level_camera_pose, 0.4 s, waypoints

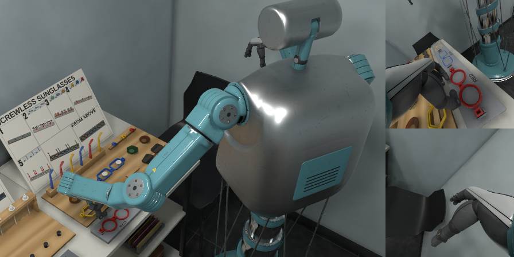R 314 955 1547, 0 100 0, -45 0 89, 96, tips 15 -12 123, 21 106 124, 4 106 125. L -201 1229 980, 14 98 -11, -59 -1 -81, 19, tips 17 -23 106, 17 -70 107, 6 -44 74. Base. Camera 1264, 4 65 76, 100 -7 0
R578739637500600500455500589096t500500500i500500500m500500500 L450807495514598489441499419019t500500500i500500500m500500500 B500500500

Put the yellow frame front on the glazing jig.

L436805505507600497441501419018
